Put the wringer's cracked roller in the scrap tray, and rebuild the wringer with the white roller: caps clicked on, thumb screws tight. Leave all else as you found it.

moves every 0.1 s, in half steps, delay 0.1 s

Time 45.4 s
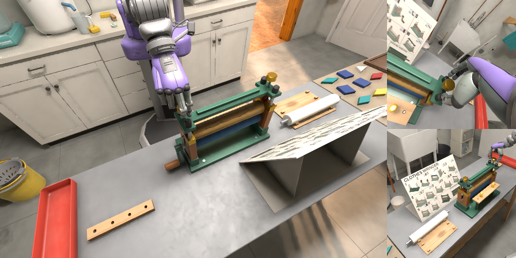C550 R487578337500600500530500405046t515517622i523578623m506578623r491531579l482532570e467532386

R498498501500540500500
R498498501500540500500
R500498500500540500500
R498498501500540500500
R498500501500540500500
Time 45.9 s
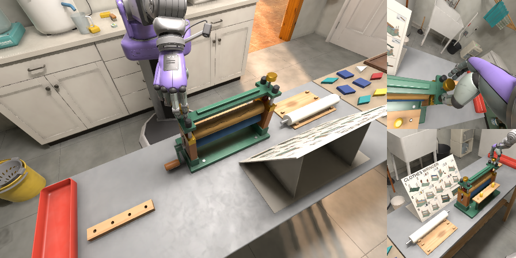C550 R487577337500600500494500400046t515517622i523578623m506578623r491531579l482532570e475532387

R498500501501540502500
R501500502501540502500
R498498501500542500500
R496498501500540500500
R496498501500540500500
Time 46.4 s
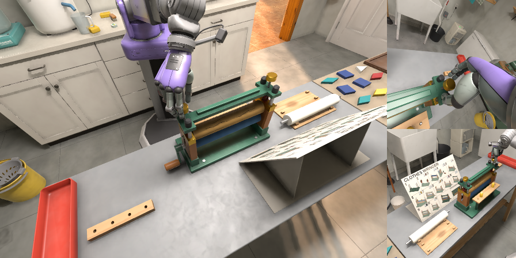C550 R488578337500600500459500409046t515517622i523578623m506578623r491531579l482532570e484532386

R496500501501540502500
R498500501501540502500
R498500501500540500500
R498498501500540500500
R498498501500540500500
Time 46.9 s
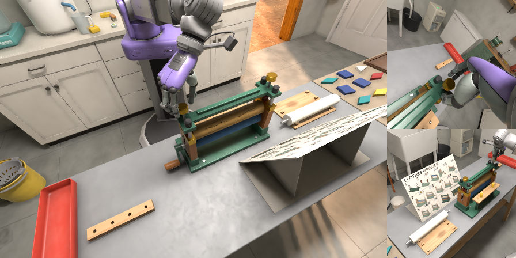C550 R487578337500600499427500432046t515517622i523578623m506578623r491531579l482532570e493532380

R500500500500540500500
R498500501500540500500
R498500501502540499500
R498498501502540499500
R498498501501540502500
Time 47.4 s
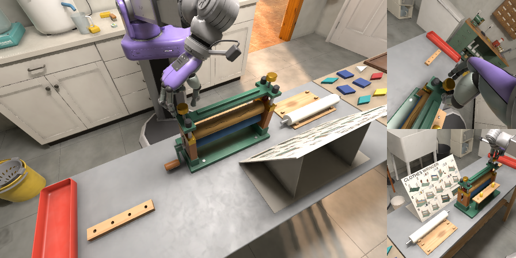C550 R487578337501600500407500462046t515517622i523578623m506578623r491531579l482532570e499532371

R499498503501540502500
R499498503500540500500
R496498501502532499500
R496498501502524499500
hold
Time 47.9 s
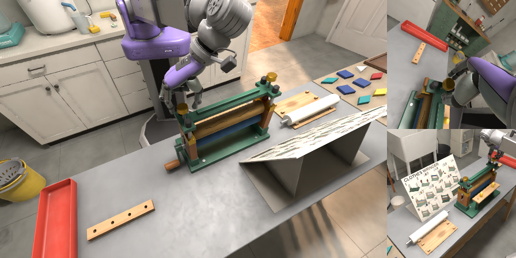C550 R487578337500600500400500492046t515517622i523578623m506578623r491531579l482532570e502532365

R498498501500504500500
hold
hold
Rt500501500i500498500m500497499
Rt500505500i500495500m500493499
Rt500508500i500492500m500491500
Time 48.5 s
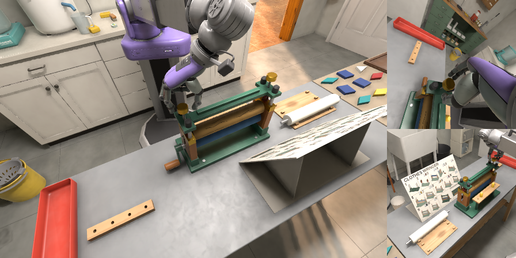C550 R487578337500600500400500498045t515517622i523577623m506577623r491531579l482532570e502532363

Rt500510500i500490500m500490500
Rt500509500i500495500m500496500
Rt500503500i500499500m499500500
Rt501505498i500495499m500495498r500500499
Rt502521492i499486497m500487495r500499496l501500498
Rt504533484i497479494m499480492l501499496
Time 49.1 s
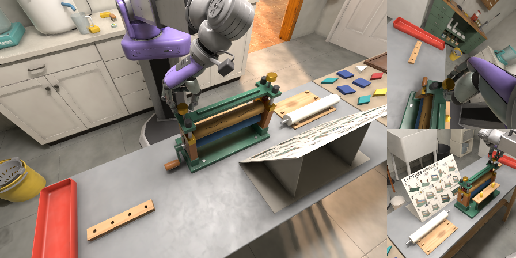C550 R487578337500600500400500498026t515527622i524569623m506567623r491531578l482532570e502532363

Rt504535483i497478494m499480492r500499496l502499496
Rr500499496l502499496
Rt504533484m500482492r500499496l501499496
Rt504529487i497482495m499484493r500499496l501499496
Rt503523491i497485496m499487495r500499496l501500496
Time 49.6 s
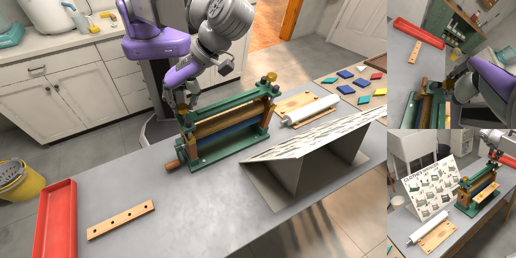C550 R487578337500600500400500498023t515528621i525567623m507566623r492530573l484530563e502532363

Rt502519493i497488497m499490496r500499496
Rt502513496i498491498m500492498r500499496l500500498
R499498503500492500500t502512497m500493498r500499496l500500498
R498498501500482500500r500500496
R500498500500472500500t502514496r500500496l500501499
R500498500499464498500t501517495i498489498m499492497l500501499
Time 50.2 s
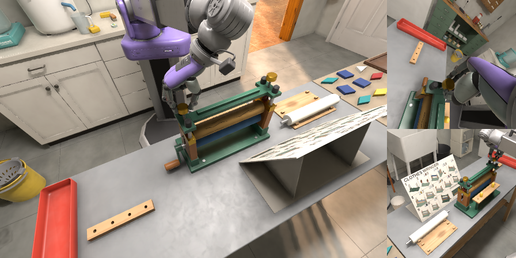C550 R487578337500600500400500492025t515527622i524567623m506566623r492528567l484530558e502532364

R499498503499460498500t501518494m499491497r500500497
R499498503500458500500t502518494i498488497m500490496
R498498501498458501500t501517494
R499498503497458499500t501516495m500491497
R499498503499460498500
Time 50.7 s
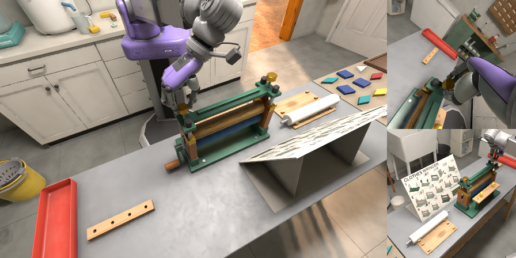C550 R487578337499600500409500459024t515527622i523568623m506566623r492528564l483531556e498532373

R499498503500460500500t502519493i499487497m500490496
R499496503500458500500t501520493m500489496
R499496503500458500500i498486497
R499496503499460498500
R499496503499460498500
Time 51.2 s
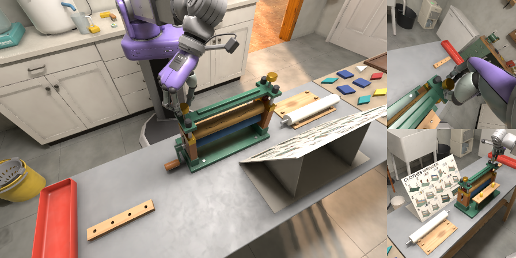C550 R487578337499600500430500429024t515528622i524567623m506566623r492528564l483531556e492532381

R499496503499458498500
R499496503499458498500t502518494i498487497m500490496
R499496503499460498500
R499496503500460500500t502517494i498488497
R499496503500458500500
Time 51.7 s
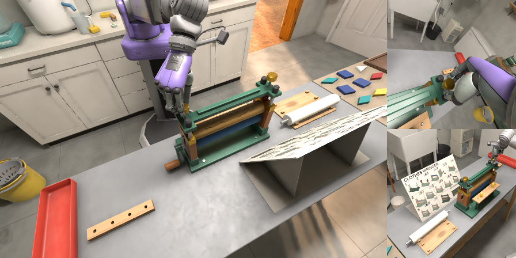C550 R487578337500600500460500408024t515528622i524568623m506566623r492528564l483531556e484532386

R499496503499458498500t501517494m500491496
R499496503499460498500
R499496503499460498500t502519493i499487497m500489496
R499496503499460498500t502521492i499486497
R500496504500458500500t503522492m500488496
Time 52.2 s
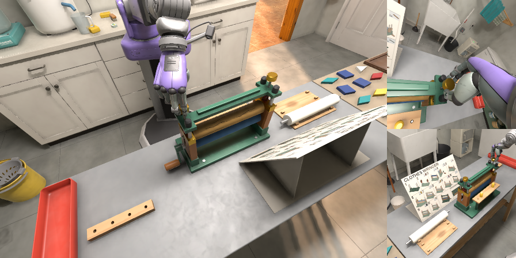C550 R487578337500600500495500400024t514527622i524567623m506566623r492528564l483531556e475532387

R500496504500458500500
R499496503499458498500t504521492
R499496503501460497500t504519493i498487497m500489496
R499496503502460499500t504518494i498488497m500490496
R501496502500460500500t503517494i498489497
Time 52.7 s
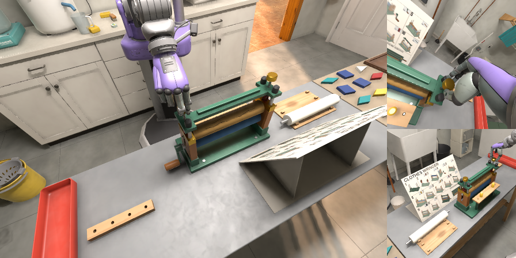C550 R487578337500600500532500405024t514528622i524567623m506566623r492528564l483531556e467533386

R500496504500458500500t503516495m500491497
R500496504501458497500i498490498
R499496503501460497500t504520493i498488497m500490496
R499494503502460499500t504521493
R499496503500460500500
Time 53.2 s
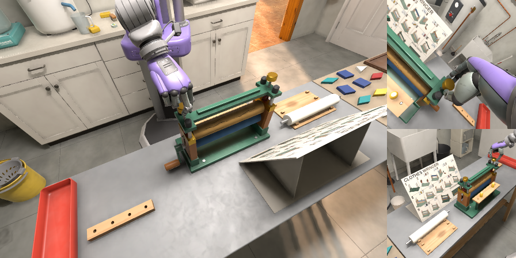C550 R487578337500600500564500423024t514527622i524567623m506566623r492528564l483531556e460532380

R499496503500458500500
R500496504500458500500
R500496504502460499500
R500496504502460499500
R497496503502460499500
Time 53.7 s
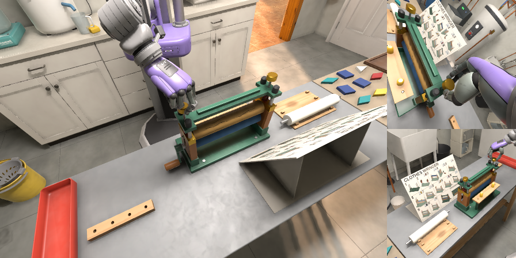C550 R487578336500600500587500451024t514527622i524566623m507566623r492528564l483531556e456532372

R497496503500460500500t504522492i498488497m499490496
R498496505500468500500
R498496505502476499500
Rt504522492i498487497m500489496
R497494503500496500500
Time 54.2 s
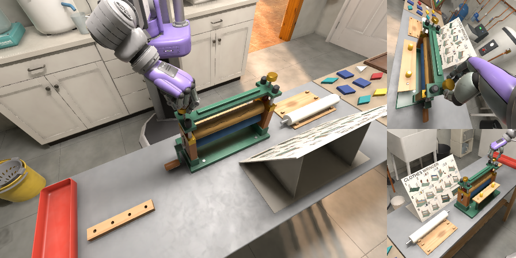C550 R487578337500600500598500480024t514527622i524567623m506566623r492528564l483531556e455532363

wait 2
Rt503516495i498490498m500492497
Rt501506498i499497499m500497499r500500499
Rt500499500i500501500m500501500r500500499
Rr499500500
Rt500499500m500501500r499500500
Ri500501500r500500499
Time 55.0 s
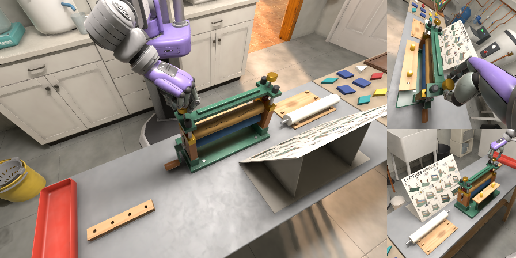C550 R487577337500600500598500482028t514525622i524569623m506568623r492528564l483531556e455531363

Rt500497500i500503500m500502500r501500500
Rt501494500i500506500m500507499r500500503l500499504
Rt501492500i500508500m501511499r500499505l500500505
Rm501508500r499502508l499501509
Rt500497500m500503500r499502507
Rr500501504l500501504
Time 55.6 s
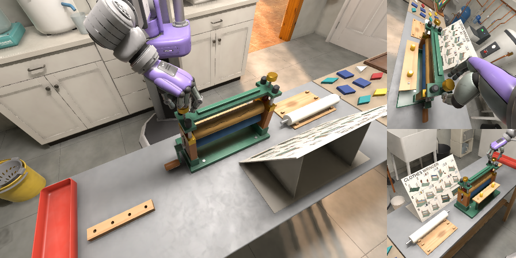C550 R487577337500600500598500481045t515518622i524577623m506578623r492528570l483531562e455531363

Rr500501503l500501502
Rr500501503l500501502
Rl500501505
hold
Rl500500502
Rl500500501
R499498503500508500500
